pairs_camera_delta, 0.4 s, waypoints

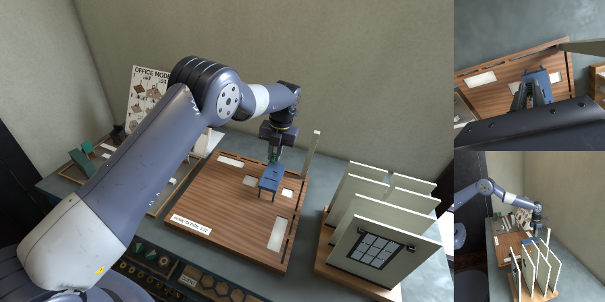R 157 18 802, -1 76 65, 91 27 -30, 14. Base. Camera 660, 1 -76 -65

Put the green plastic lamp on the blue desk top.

position x=+0 y=+5 z=+5 grip=-3 | base forward=+0 left=+0 turn_left=+0.0
